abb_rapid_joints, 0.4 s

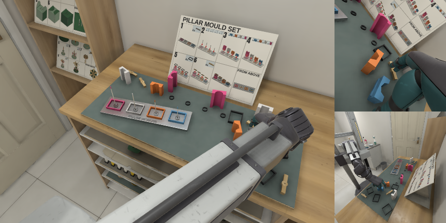R joints 8 82 96 31 -60 -59, 688 4 76, -1 0 -100, 77 64 -1, 93, tips 16 -8 122, 24 101 120, 6 102 123, -8 31 77, -18 32 70. Torso joints 708. Base. Camera 158 -107 710, 46 49 -74, 70 -71 -3
MoveAbsJ [8.0,81.8,95.9,31.2,-59.6,-58.7], vmax, fine, tool0;
g_MoveTo 93.1;
Set_thumb [15.5,-8.1,122.4];
Set_index [23.9,101.2,119.9];
Set_middle [5.8,101.9,123.2];
Set_ring [-8.4,31.1,77.4];
Set_little [-18.2,32.2,69.9];
Set_torso [708.3];
Set_base [0.0,0.0,0.0];

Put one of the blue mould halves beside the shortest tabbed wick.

MoveAbsJ [8.3,80.9,97.1,32.3,-58.8,-60.7], vmax, fine, tool0;
g_MoveTo 71.5;
Set_thumb [15.3,4.7,122.0];
Set_index [23.7,90.3,122.6];
Set_middle [6.3,90.8,123.2];
Set_ring [-8.5,31.0,77.2];
Set_little [-17.5,32.5,70.3];
Set_base [0.1,0.0,0.0];
